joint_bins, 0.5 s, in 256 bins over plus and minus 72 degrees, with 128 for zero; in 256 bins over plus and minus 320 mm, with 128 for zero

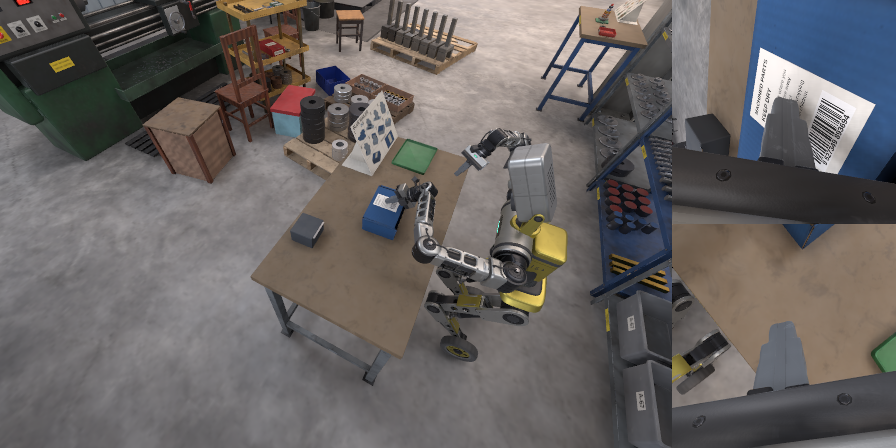R joints 133 73 -88 129 117 -86 -6, 334 -208 211, 41 33 -85, 87 -41 26, 0. L joints 94 12 -87 91 46 -86 -9, 576 -3 93, 75 4 -66, -66 -3 -75, 0. Torso joints 233. Base. Camera 390 917 1081, 27 -54 -79, -88 -47 2

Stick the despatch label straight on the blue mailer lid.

128 128 128 128 128 128 128 0 128 124 129 111 129 136 118 0 128 128 128 128
